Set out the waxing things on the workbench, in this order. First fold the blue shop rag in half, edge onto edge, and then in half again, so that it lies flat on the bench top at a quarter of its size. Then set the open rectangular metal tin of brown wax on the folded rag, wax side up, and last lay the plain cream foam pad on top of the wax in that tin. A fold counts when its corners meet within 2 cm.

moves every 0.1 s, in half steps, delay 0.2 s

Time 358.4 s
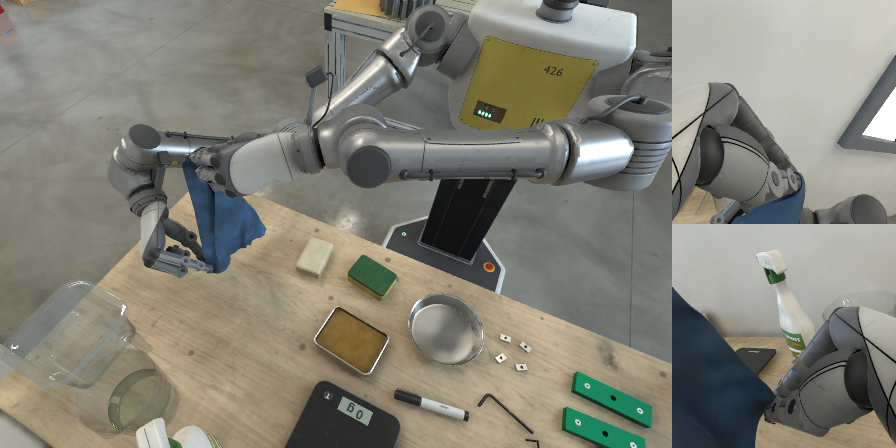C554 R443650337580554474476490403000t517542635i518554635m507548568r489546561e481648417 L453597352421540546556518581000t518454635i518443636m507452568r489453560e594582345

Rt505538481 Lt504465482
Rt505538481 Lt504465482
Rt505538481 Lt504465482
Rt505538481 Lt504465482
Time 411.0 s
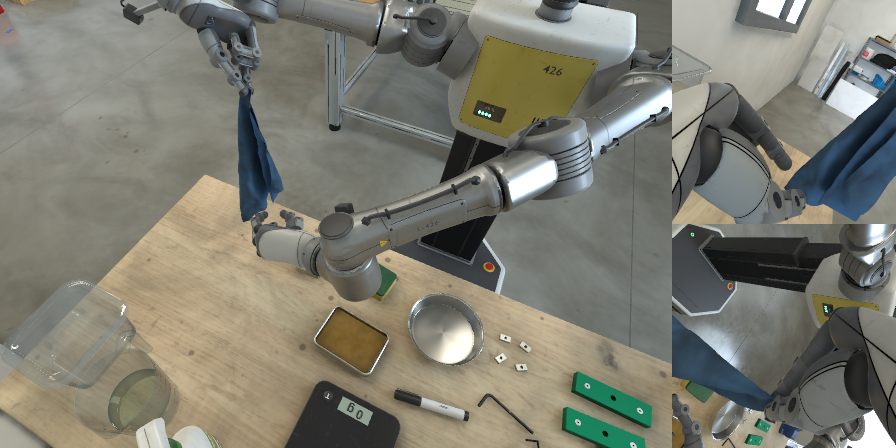C554 R464594391537564433569529566000t517543635i518554635m507548568r489547560e461591475 L472647364480547586598509519010t515468634i517431635m507453580r489457571e582598354

Rt505538481
Rt505538481
Rt505538481
Rt505538481
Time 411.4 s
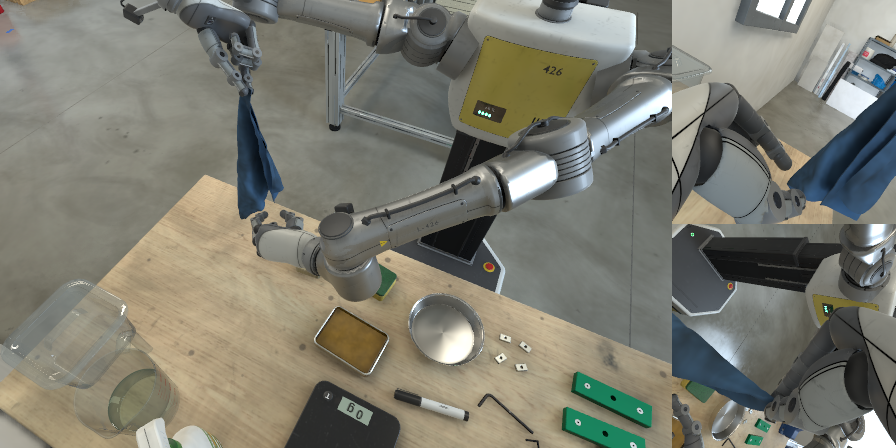C554 R464594391537564433569529566000t517543635i518554635m507548568r489547560e461591475 L472647364480547586598509519010t515468634i517431635m507453580r489457571e582598354

Rt505538481
Rt505538481
Rt505538481
Rt505538481
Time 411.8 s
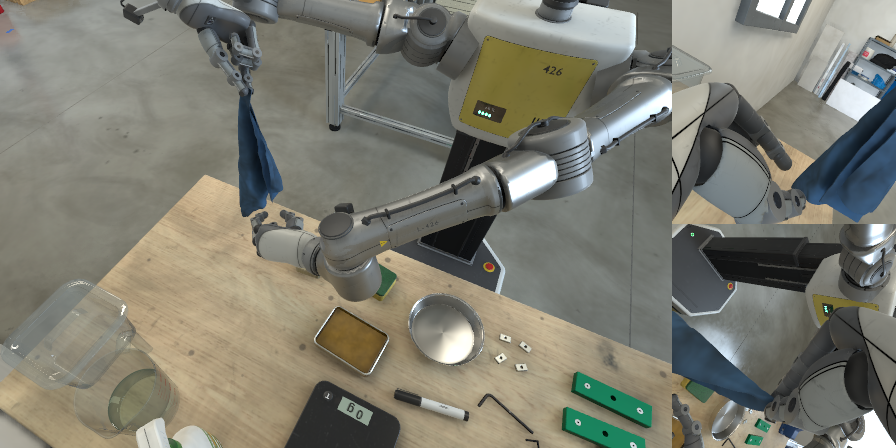C554 R464594391537564433569529566000t517543635i518554635m507548568r489547560e461591475 L472647364480547586598509519010t515468634i517431635m507453580r489457571e582598354

Rt505538481
Rt505538481
Rt505538481
Rt505538481
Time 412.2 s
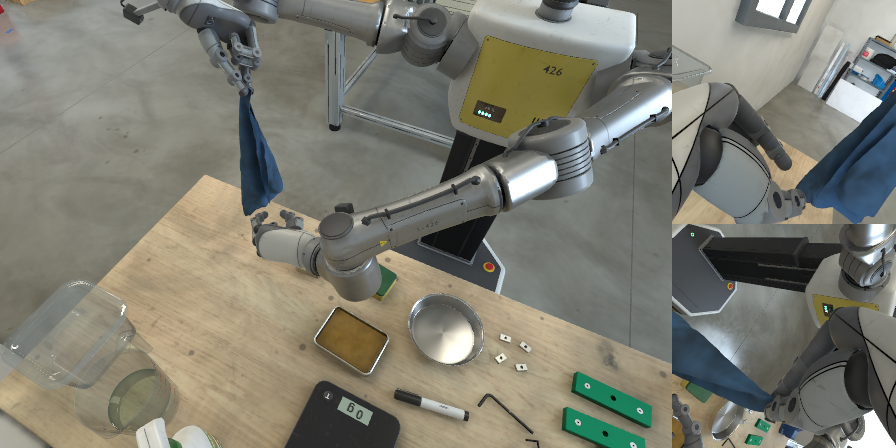C554 R464594391537564433569529566000t517543635i518554635m507548568r489547560e461591475 L472647364480547586598509519010t515468634i517431635m507453580r489457571e582598354

Rt505538481
Rt505538481
Rt505538481 Lt500499500
Rt505538481 L502502510t500500501
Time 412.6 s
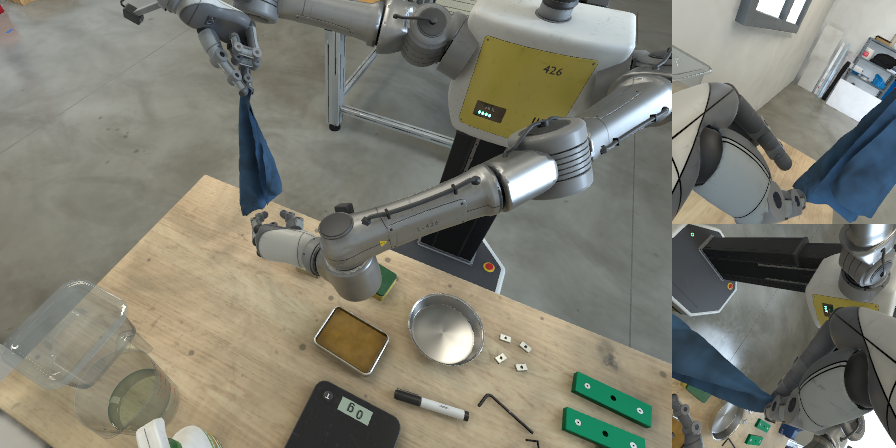C554 R464594391537564433569529566000t517543635i518554635m507548568r489547560e461591475 L472647364480547586598509519010t515468634i517431635m507453580r489457571e582598354

Rt505538481 L500510520t500493499i500505499m500500499r500500499
Rt505538481 L498518531t500499500i499499500m500501500r499500500e494520507
Rt505538481 L496522537t500499500i500501501r500500501e493526503
Rt505538481 L496520537t501492498i501506499m500500499r500500499e496524506
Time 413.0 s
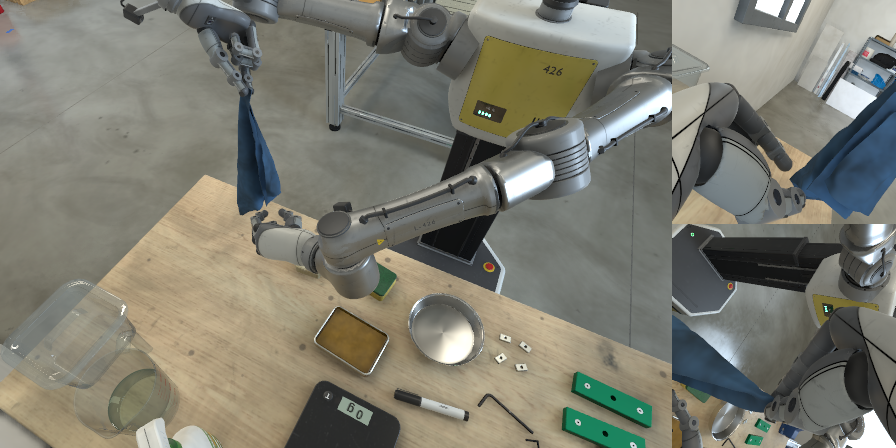C554 R464594391537564433569529566000t517543635i518554635m507548568r489547560e461591475 L471649366480547586598509519006t516465634i517433635m507453580r489457571e582599354

Rt505538481 L497516534t500501500i500499500m500499500r501500500e491520508
Rt505538481 L498510527i500499500m500500501
Rt505538481 L501504522t499505501r500500501
Rt505538481 L501500513
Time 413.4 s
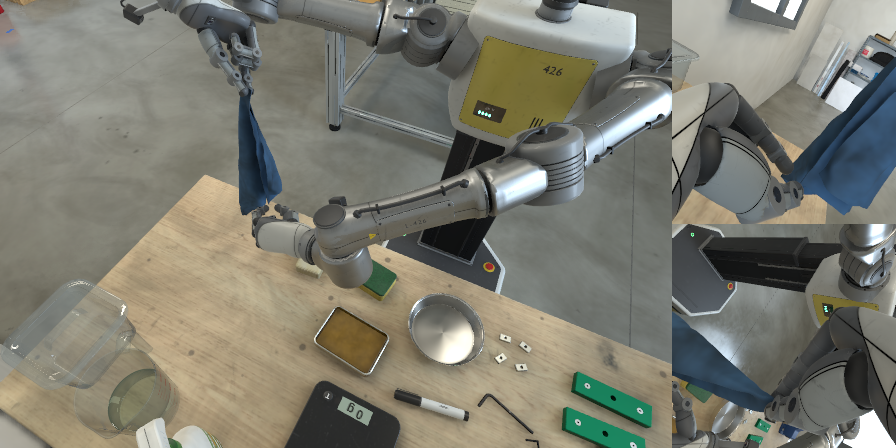C554 R464594391537564433569529566000t517543635i518554635m507548568r489547560e461591475 L469653373480547586598509518005t516464634i517433635m507453580r490457571e582602354

Rt505538481 L502498506
Rt505538481
Rt505538481
Rt505538481
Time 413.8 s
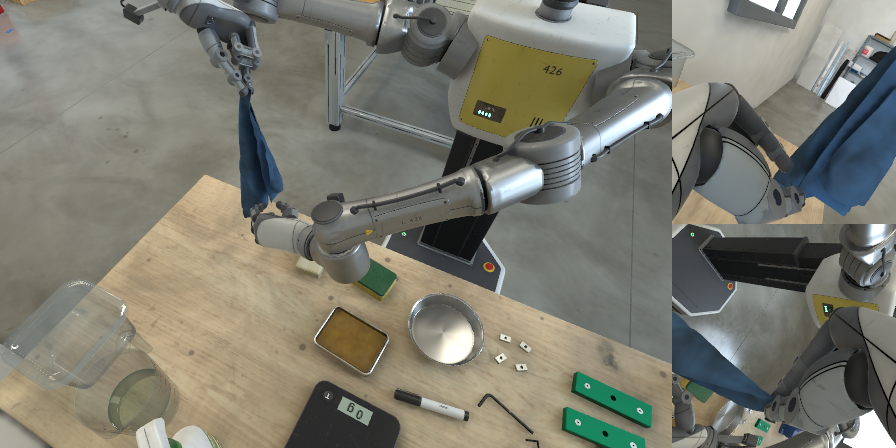C554 R464594391537564433569529566000t517543635i518554635m507548568r489547560e461591475 L469654375480547586598509518007t516466634i517433635m507453581r489457572e582602355

Rt505538481
Rt505538481
Rt505538481
Rt505538481
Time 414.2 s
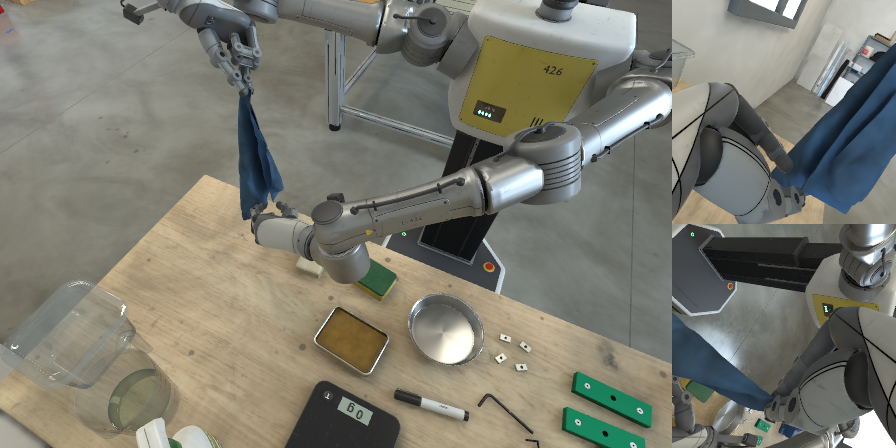C554 R464594391537564433569529566000t517543635i518554635m507548568r489547560e461591475 L469654375480547586598509519007t516466634i517433635m507453581r489457572e582602355

Rt505538481
Rt505538481
Rt505538481
Rt505538481
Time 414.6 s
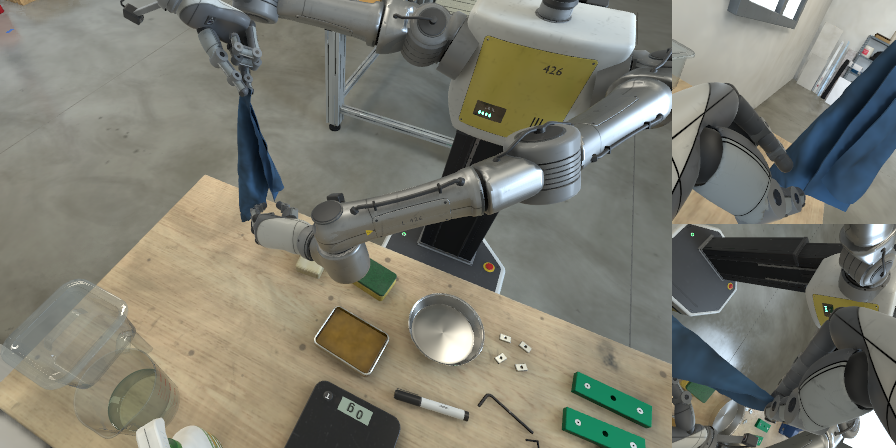C554 R464594391537564433569529566000t517543635i518554635m507548568r489547560e461591475 L469654375480547586598509519007t516466634i517433635m507453581r489457572e582602355

Rt505538481 L505498507t500501500
Rt505538481 L504498515
Rt505538481 L503498523
Rt505538481 L504498529i499499500
Rt505538481 L503498527
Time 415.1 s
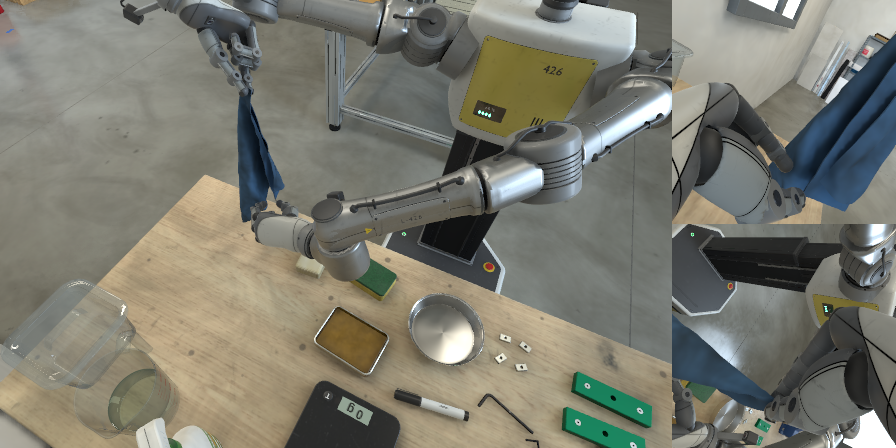C554 R464594391537564433569529566000t517543635i518554635m507548568r489547560e461591475 L469654377480547586598509519008t516467634i517433635m507453581r489457572e582601355

Rt505538481 L505498522
Rt505538481 L504498514
Rt505538481
Rt505538481
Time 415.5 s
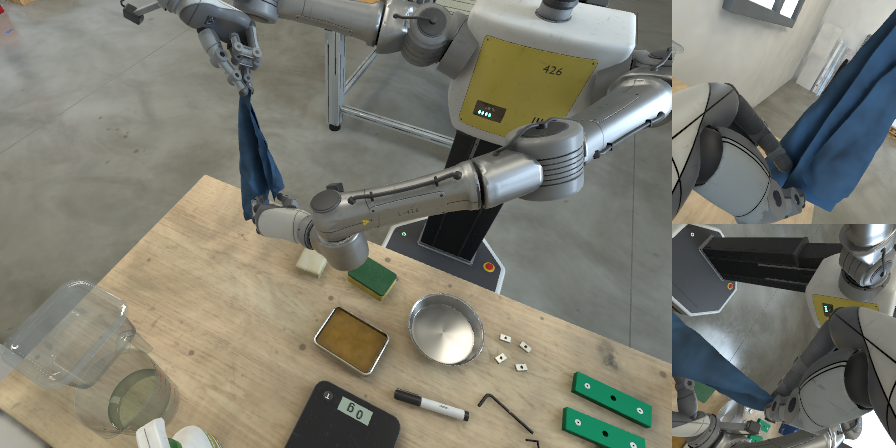C554 R464594391537564433569529566000t517543635i518554635m507548568r489547560e461591475 L468654381480547586598509519008t516467634i516432635m507453581r489457572e582600355

Rt505538481 Lt500499500
Rt505538481 L505498502t501496500i501504500
Rt505538481
Rt505538481 Lt501496500
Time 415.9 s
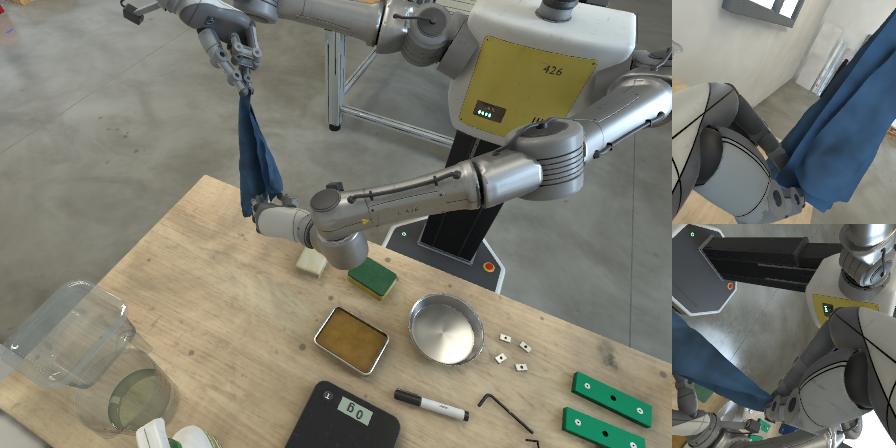C554 R464594391537564433569529566000t517543635i518554635m507548568r489547560e461591475 L468654382480547586598509519006t516466634i517433635m507453581r489457572e582600355

Rt505538481 Lt501496500i500504500
Rt505538481
Rt505538481 Lt501496500i500504500
Rt505538481 Li500504500
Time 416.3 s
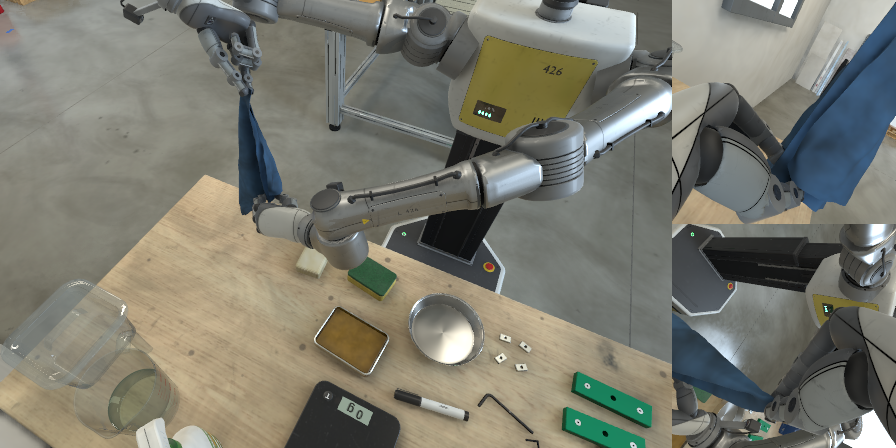C554 R464594391537564433569529566000t517543635i518554635m507548568r489547560e461591475 L468654382480547586598509519000t517461634i517437635m507453581r489457572e582600355

Rt505538481 Lt500497500i500504500
Rt505538481 Lt501497500i501505500
Rt505538481 Lt501496500i501505499
Rt505538481 Lt501495500i501506499
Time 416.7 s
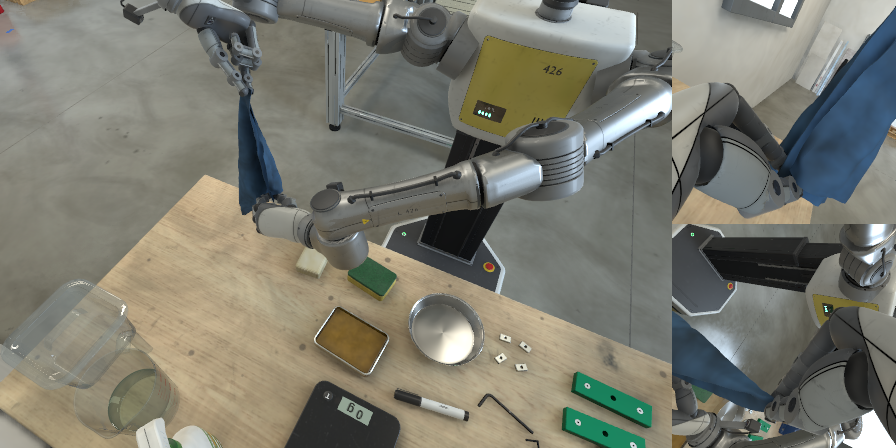C554 R464594391537564433569529566000t517543635i518554635m507548568r489547560e461591475 L468654382480547586598509519000t517458634i518441636m507453581r489457572e582600355

Rt505538481 Lt501494500
Rt505538481 Lt501493499i501507498
Rt505538481 Lt501491497i501508497m500500499r500500499
Rt505538481 Lt503479491i504522491m500500497r500500497
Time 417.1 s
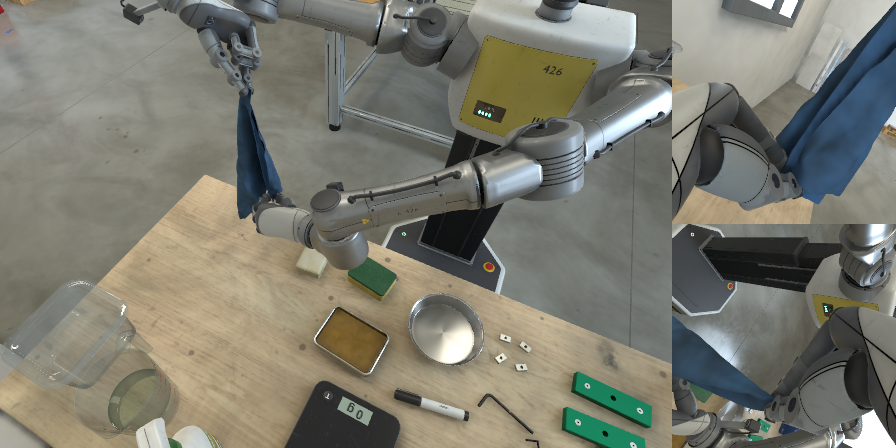C554 R464594391537564433569529566000t517543635i518554635m507548568r489547560e461591475 L468654382480547586598509519000t517457636i518442636m507453581r489457572e582600355

Rt505538481 Lt504467485i506533484m500500496
Rt505538481 Lt505463482i508537481r500500497
Rt505538481 Lt505463482m500500497r500500497
Rt505538481 Lt505463482m500500497r500500497
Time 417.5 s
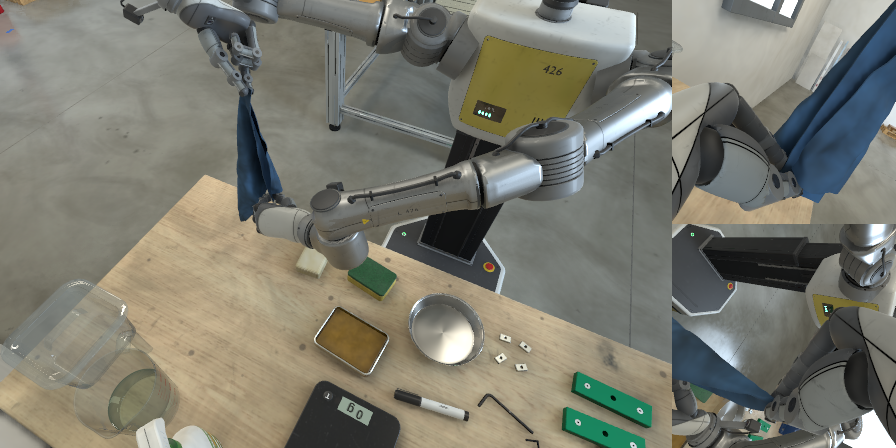C554 R464594391537564433569529566000t517543635i518554635m507548568r489547560e461591475 L468654382480547586598509519000t517456635i518443636m507453577r489457569e582600355

Rt505538481 Lt505463482i507535481m500500497r500500497
Rt505538481 Lt505463482m500500497r500499497
Rt505538481 Lt505463482m500500497r500499497
Rt505538481 Lt505463482m500500497r500499497
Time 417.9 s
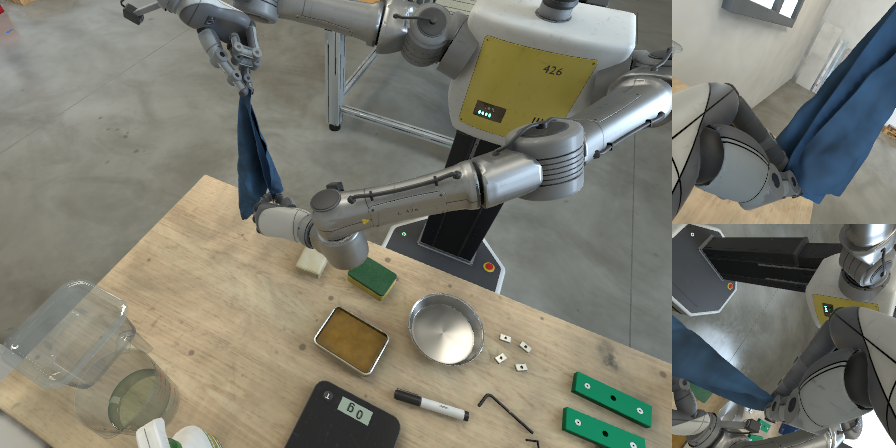C554 R464594391537564433569529566000t517543635i518554635m507548568r489547560e461591475 L468654382480547586598509519000t517456635i518444636m507453573r489456564e582600355

Rt505538481 Lt505463482m500500497
Rt505538481 Lt505463482m500499497r500499498
Rt505538481 Lt505463482
Rt505538481 Lt505463482m500499499r500498499
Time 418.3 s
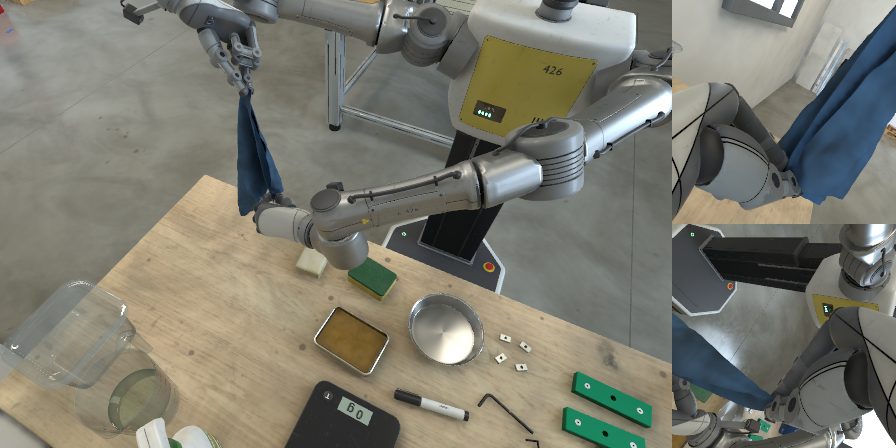C554 R464594391537564433569529566000t517543635i518554635m507548568r489547560e461591475 L468654382480547586598509519000t517456635i518444636m507453569r489455561e582600355

Rt505538481 Lt505463482m500499499
Rt505538481 Lt505463482
Rt505538481 Lt505463482
Rt505538481 Lt505463482
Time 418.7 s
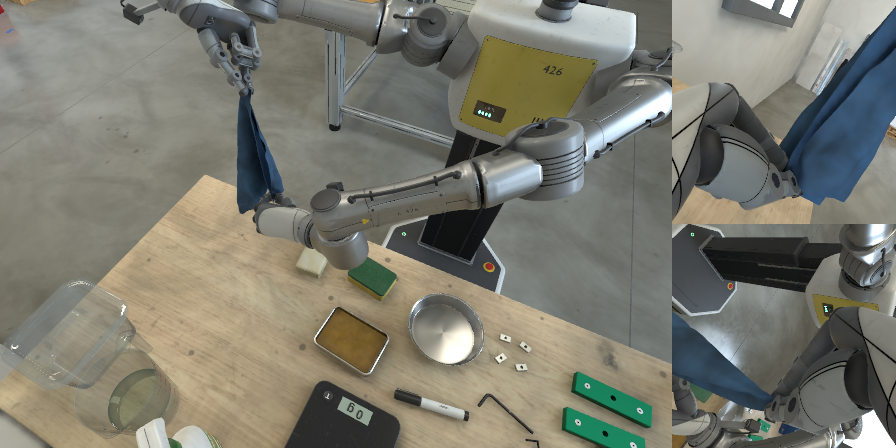C554 R464594391537564433569529566000t517543635i518554635m507548568r489547560e461591475 L468654382480547586598509519000t517456635i518444636m507451568r489453560e582600355

Rt505538481 Lt505463482
Rt505538481 Lt505463482
Rt505538481 Lt505463482
Rt505538481 Lt505463482
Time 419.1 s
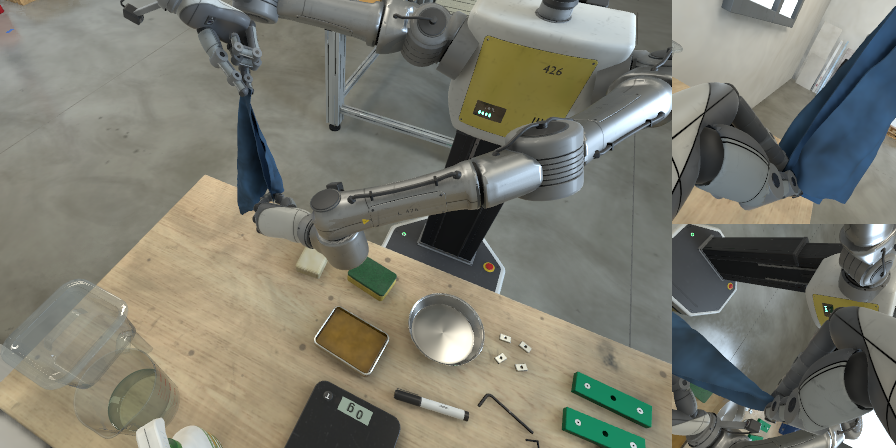C554 R464594391537564433569529566000t517543635i518554635m507548568r489547560e461591475 L468654382480547586598509519000t517456635i518444636m507451567r489453560e582600355

Rt505538481 Lt505463482
Rt505538481 Lt505463482
Rt505538481 Lt505463482
Rt505538481 Lt505463482
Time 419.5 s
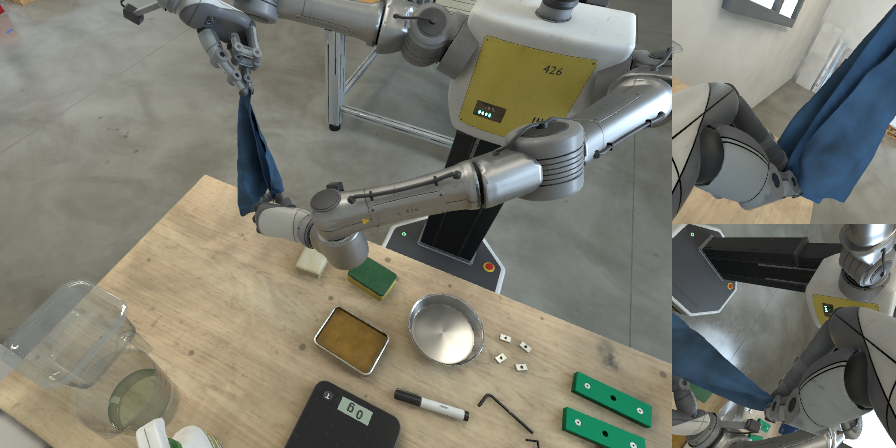C554 R464594391537564433569529566000t517543635i518554635m507548568r489547560e461591475 L468654382480547586598509519000t517456635i518444636m507451567r489453560e582600355

Rt505538481 Lt505463482
Rt505538481 Lt505463482
Rt505538481 Lt505463482
Rt505538481 Lt505463482
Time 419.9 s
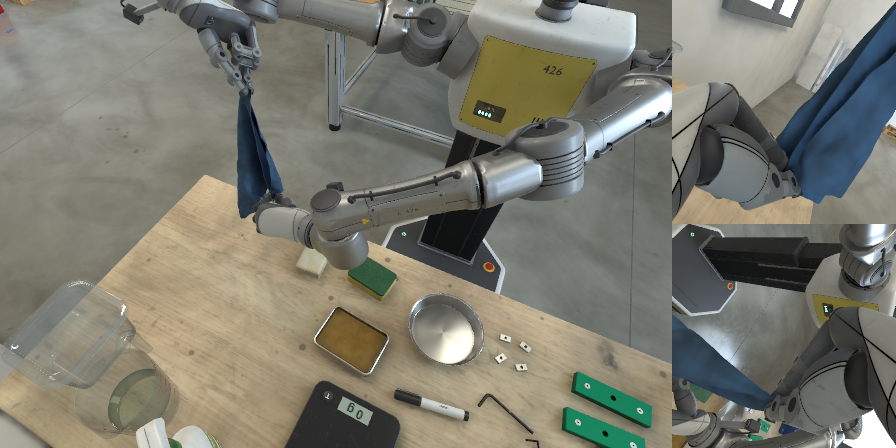C554 R464594391537564433569529566000t517543635i518554635m507548568r489547560e461591475 L468654382480547586598509519000t517456635i518444636m507451567r489453560e582600355

Rt505538481 Lt505463482
Rt505538481 Lt505463482
Rt505538481 Lt505463482
Rt505538481 Lt505463482
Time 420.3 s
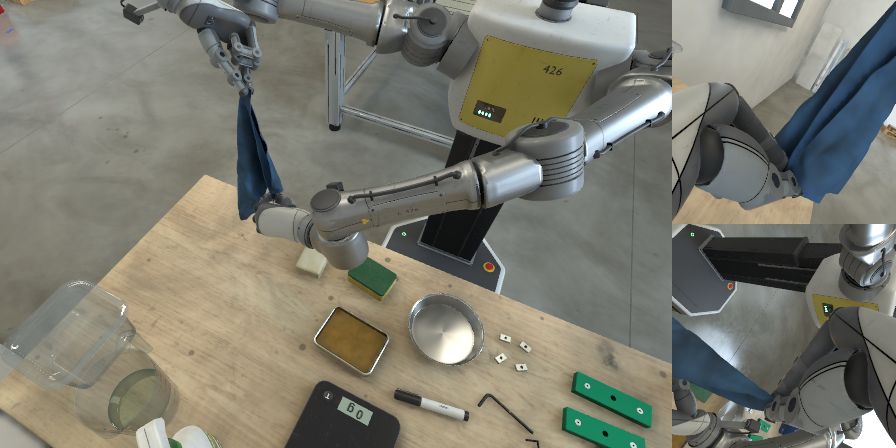C554 R464594391537564433569529566000t517543635i518554635m507548568r489547560e461591475 L468654382480547586598509519000t517456635i518444636m507451567r489453560e582600355

Rt505538481 Lt505463482
R501498502500502500500t505538481 L504494498500498500500t505463482
R493498503502510499500t505538481 L506488493499496498500t505463482
R484498503503518497500t505538481 L507482486497492499500t505463482
R478498501505524496500t505538481 L508476479497488499500t505463482
R473498498505528496500t505538481 L507472475497486497500t505463482e504464500
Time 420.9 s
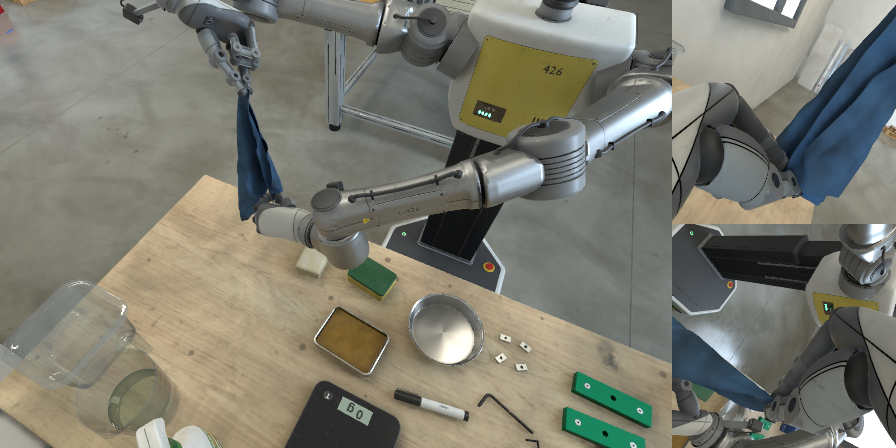C554 R463594391535564432571529564000t517543635i518554635m507548568r489547560e461591476 L468654381479547586598508520000t517456635i518444636m507451567r489453560e582599354

R469498498505532496500t505538481 L508470473497484497500t505463482e501454508
R465500500507534495500t505538481 L508468473497484497500t505463482e501454508
R466500502507534495500t505537481 L507468471496484495500t505463482e501458508
R469498498505532496500t505538481 L507470471496486495500t505463482e504462509
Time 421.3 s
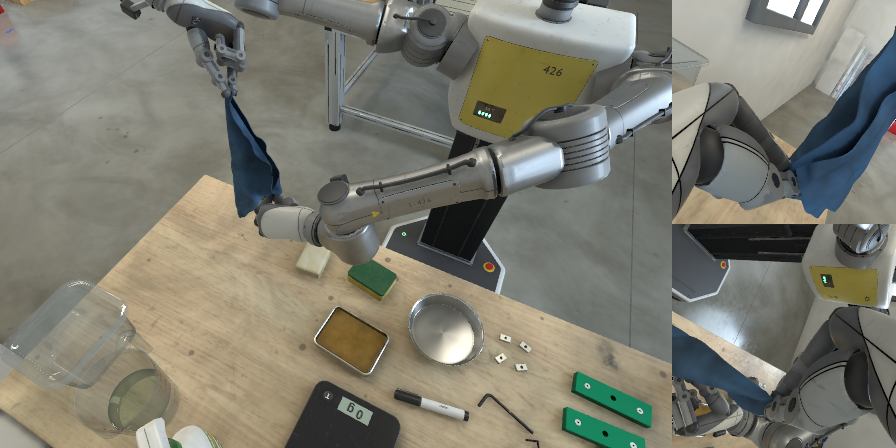C554 R456594391523566429584524549000t517543635i518554635m507548568r489547560e462590479 L469649375471549582595507529000t517456635i518444636m507451567r489453560e585590353

R473498498505528496500t505538481 L508474477497488497500t505463482e501472508
R480498500504522498500t505538481 L507478482497490499500t505463482e502480506
R487498501502514499500t505538481 L505486487497492499500t505463482
R494498501502510499500t505538481 L506490493t505463482
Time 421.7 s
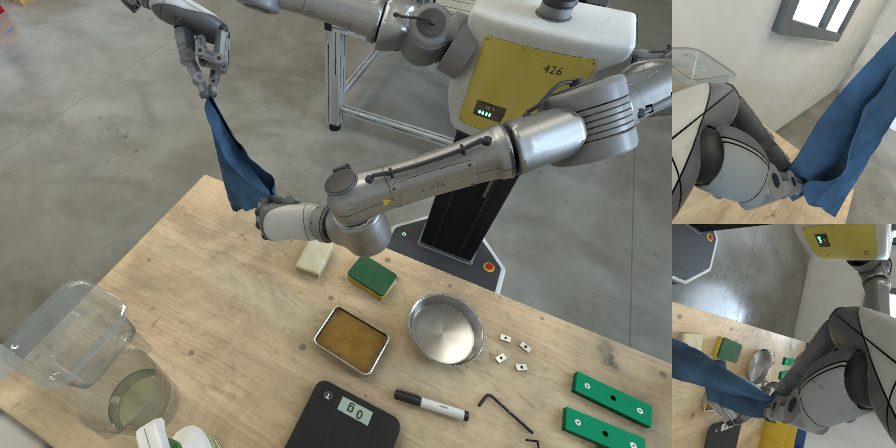C554 R448595390510569428594518530000t517543635i518554635m507548568r489547560e462589481 L469643369464552578592505539000t517456635i518444636m507451567r489453560e587580353

Rt505538481 L504494498t505463482
Rt505538481 Lt505463482
Rt505538481 L503498501500498500500t505463482
Rt505538481 L505498502t505463482
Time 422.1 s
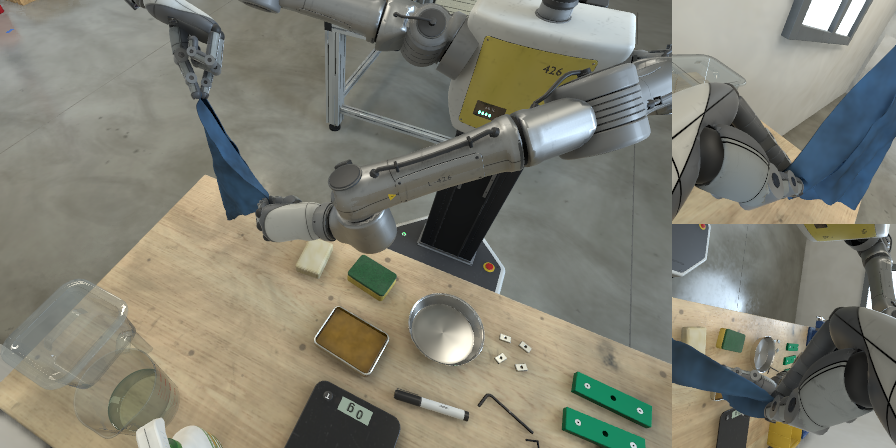C554 R445595390505570429596517523000t517543635i518554635m507548568r489547560e463588482 L470641367462553576590505542000t517456635i518444636m507451567r489453560e587578353

Rt505538481 Lt505463482
Rt505538481 Lt505463482
Rt505538481 Lt505463482
Rt505538481 Lt505463482
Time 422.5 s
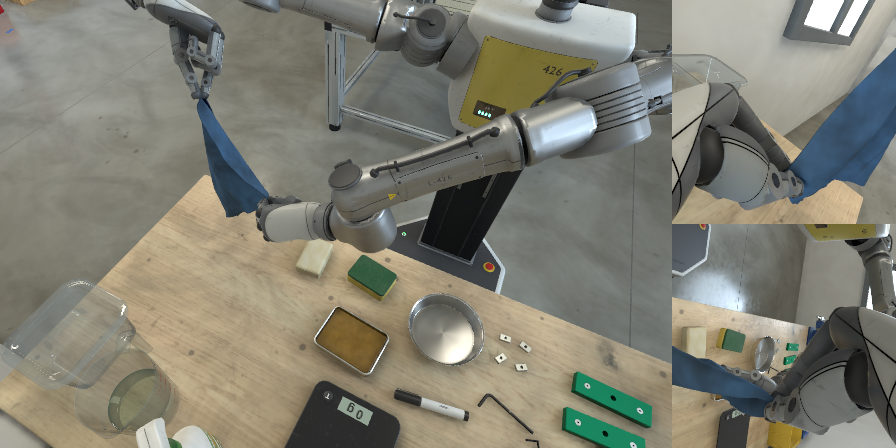C554 R446595390505570429596517523000t517543635i518554635m507548568r489547560e463588482 L470641367461553575590505543000t517456635i518444636m507451567r489453560e588577353

Rt505538481 Lt505463482
Rt505538481 Lt505463482
Rt505538481 Lt505463482
Rt505538481 Lt505463482
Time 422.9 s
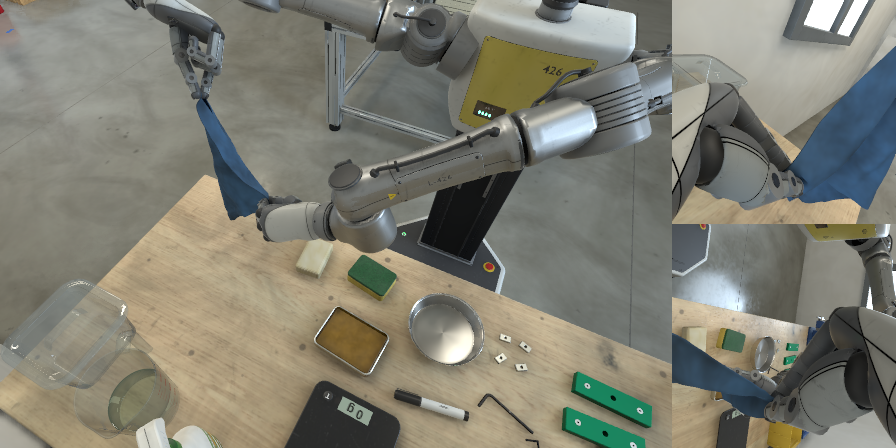C554 R446595390505570429596517523000t517543635i518554635m507548568r489547560e463588482 L470641367461553575590505543000t517456635i518444636m507451567r489453560e588577353

Rt505538481 Lt505463482
Rt505538481 Lt505463482
Rt505538481 Lt505463482
Rt505538481 Lt505463482
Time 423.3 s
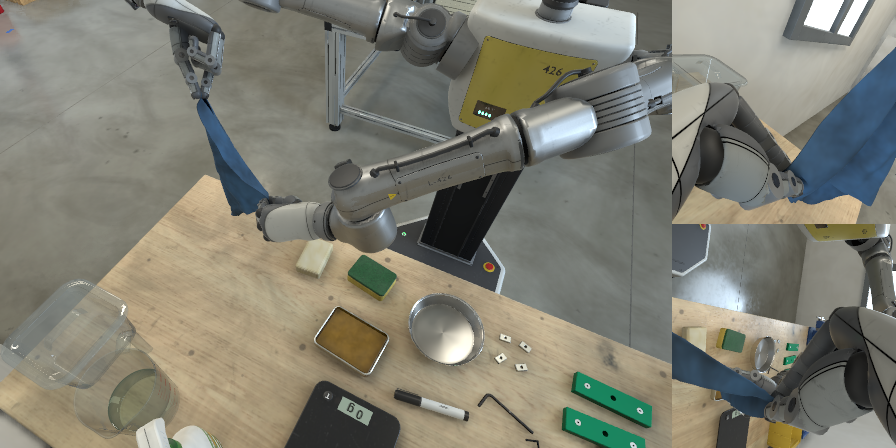C554 R446595390505570429596517523000t517543635i518554635m507548568r489547560e463588482 L470641367461553575590505543000t517456635i518444636m507451567r489453560e588577353

Rt505538481 Lt505463482
Rt505538481 Lt505463482
Rt505538481 Lt505463482
Rt505538481 Lt505463482
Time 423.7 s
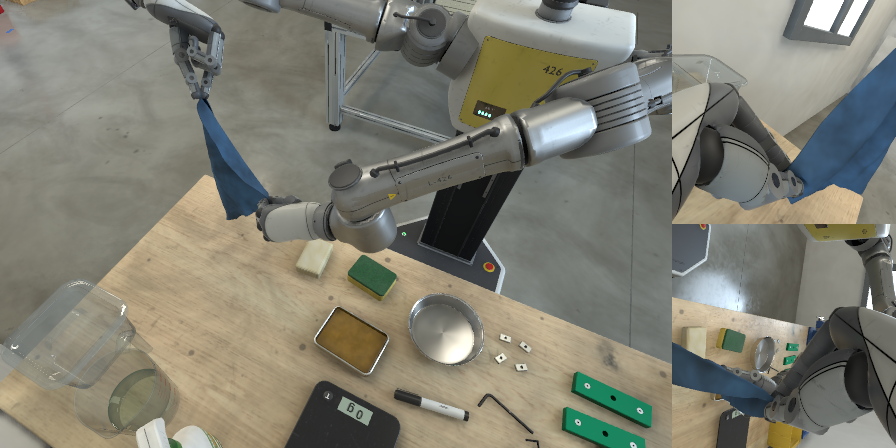C554 R446595390505570429596517523000t517543635i518554635m507548568r489547560e463588482 L470641367461553575590505543000t517456635i518444636m507451567r489453560e588577353

Rt505538481 Lt505463482
Rt505538481 Lt505463482
Rt505538481 Lt505463482
Rt505538481 Lt505463482
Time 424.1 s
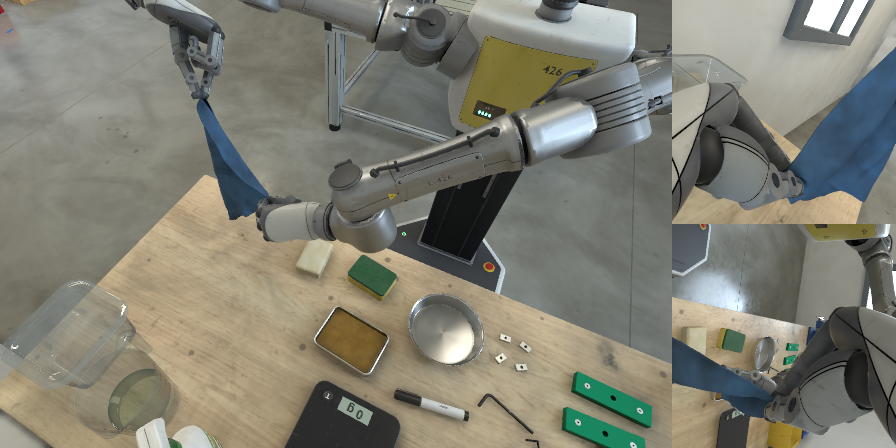C554 R446595390505570429596517523000t517543635i518554635m507548568r489547560e463588482 L470641367461553575590505543000t517456635i518444636m507451567r489453560e588577353

Rt505538481 Lt505463482
Rt505538481 Lt505463482
Rt505538481 Lt505463482
Rt505538481 Lt505463482
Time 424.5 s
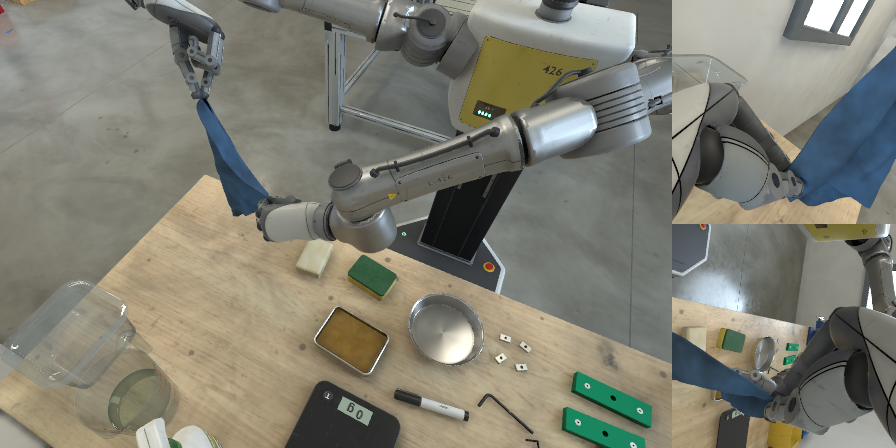C554 R446595390505570429596517523000t517543635i518554635m507548568r489547560e463588482 L470641367461553575590505543000t517456635i518444636m507451567r489453560e588577353

Rt505538481 Lt505463482
Rt505538481 Lt505463482
Rt505538481 Lt505463482
Rt505538481 Lt505463482
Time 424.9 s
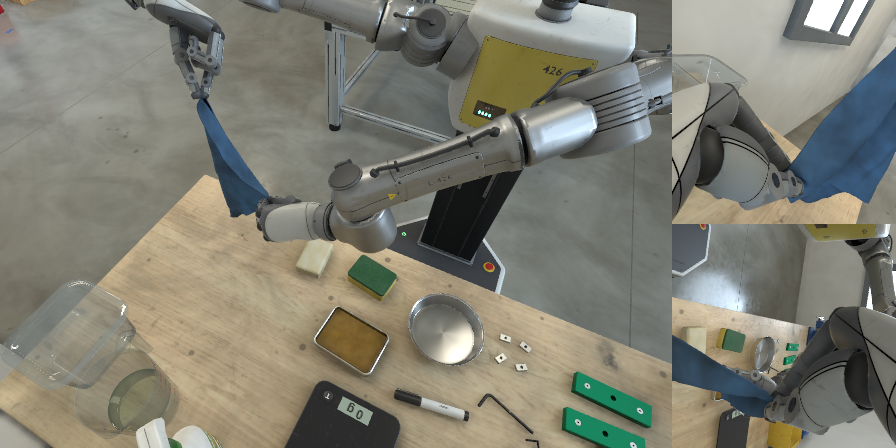C554 R446595390505570429596517523000t517543635i518554635m507548568r489547560e463588482 L470641367461553575590505543000t517456635i518444636m507451567r489453560e588577353

Rt505538481 Lt505463482
Rt505538481 Lt505463482
Rt505538481 Lt505463482
Rt505538481 Lt505463482
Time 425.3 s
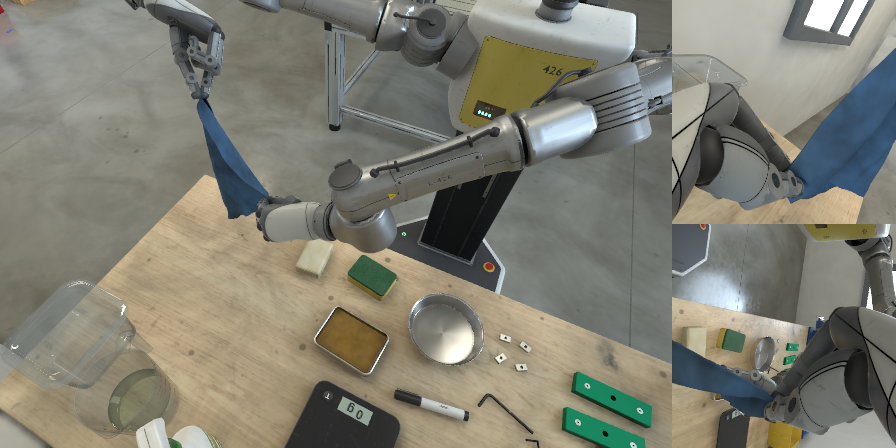C554 R446595390505570429596517523000t517543635i518554635m507548568r489547560e463588482 L470641367461553575590505543000t517456635i518444636m507451567r489453560e588577353

Rt505538481 Lt505463482
Rt505538481 Lt505463482
Rt505538481 Lt505463482
Rt505538481 Lt505463482
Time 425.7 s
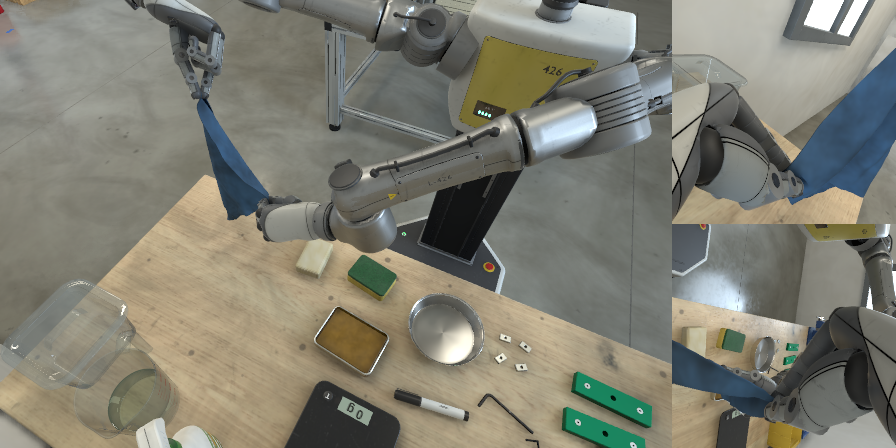C554 R446595390505570429596517523000t517543635i518554635m507548568r489547560e463588482 L470641367461553575590505543000t517456635i518444636m507451567r489453560e588577353

Rt505538481 Lt505463482
Rt505538481 Lt505463482
Rt505538481 Lt505463482
Rt505538481 Lt505463482
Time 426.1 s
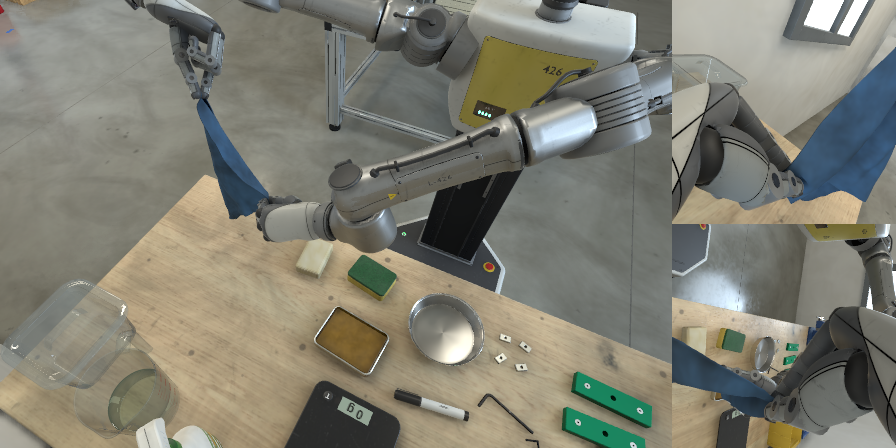C554 R446595390505570429596517523000t517543635i518554635m507548568r489547560e463588482 L470641367461553575590505543000t517456635i518444636m507451567r489453560e588577353

Rt505538481 Lt505463482
Rt505538481 Lt505463482
Rt505538481 Lt505463482
Rt505538481 Lt505463482
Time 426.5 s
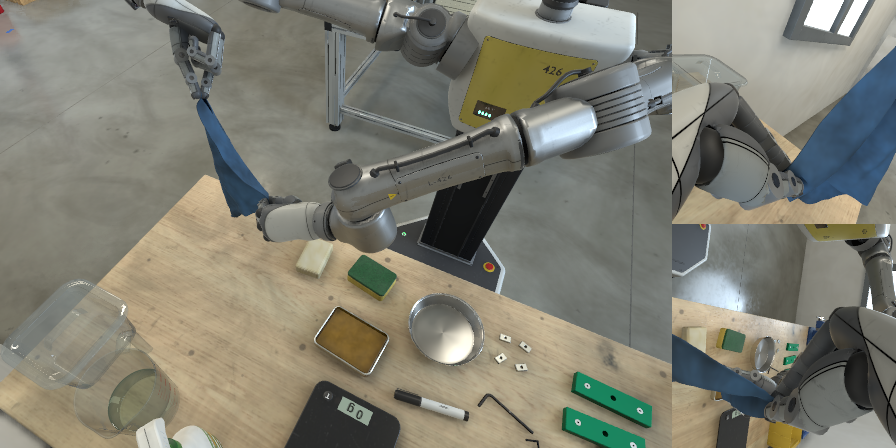C554 R446595390505570429596517523000t517543635i518554635m507548568r489547560e463588482 L470641367461553575590505543000t517456635i518444636m507451567r489453560e588577353

Rt505538481 Lt505463482
R498498501500502500500t505538481 L502494499499498503500t505463482
R486500497501508497500t505538481 L499488494497494503500t505463482
R473504492503516497500t505538481 L497480488498490505500t505463482
R460508489503524497500t505538481 L493472483496486506500t505463482
R453508487505528496500t505538481 L491468480495482509500t505463482
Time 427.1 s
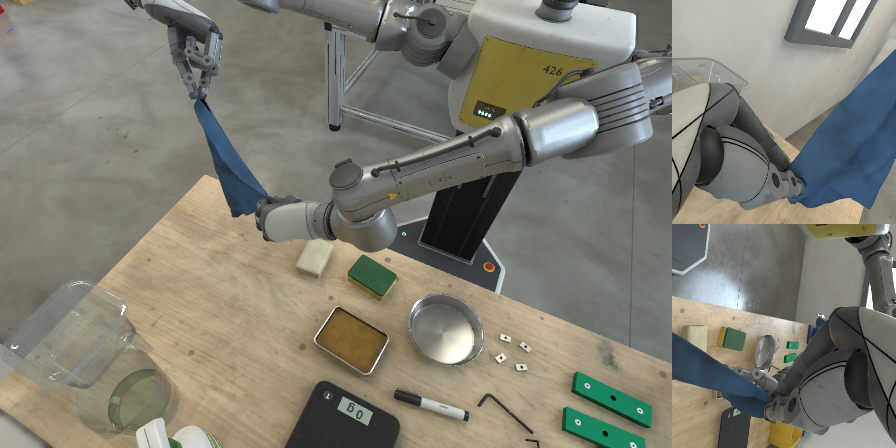C554 R444595390503570429596516521000t517543635i518554635m507548568r489547560e462589481 L469640366459553574589506545000t517456635i518444636m507451567r489453560e588577353

R446508486504530494500t505538481 L490462476493480509500t505463482
R443510483504534494500t505538481 L491462473493478509500t505463482
R440512482506534493500t505538481 L489464474493478509500t505463482
R445516482506534493500t505538481 L485466476492478512500t505463482
